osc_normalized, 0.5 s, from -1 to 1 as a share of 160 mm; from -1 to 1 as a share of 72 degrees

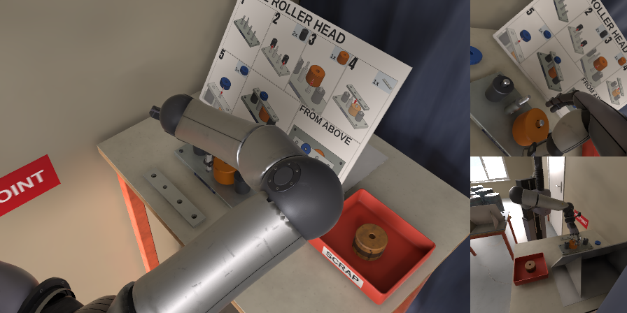R 510 -168 73, 0 0 -100, 84 -54 0, 69, tips 12 -2 104, 20 80 105, 5 80 105, -8 34 55. Base. Camera -60 -356 747, 64 19 -75, 28 -96 0

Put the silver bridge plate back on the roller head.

[-0.305, 0.355, -0.005, 0.003, -0.002, 0.007, -0.73, 0.000, 0.000, 0.000, 0.000, 0.000, 0.000, 0.000, 0.000, 0.000, 0.000, 0.000, 0.000, 0.000, 0.000, 0.000]
